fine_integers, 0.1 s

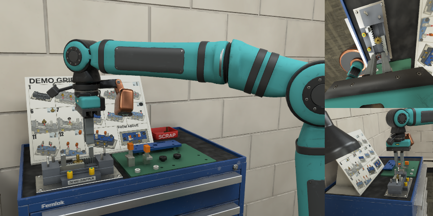R 578 322 104, 0 -1 -100, 98 -19 0, 15. Camera -133 594 323, 79 -58 -18, -59 -81 1
57780,32219,10446,24169,19975,-132,1472

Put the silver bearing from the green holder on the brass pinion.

58923,35334,8368,24212,20008,-61,0
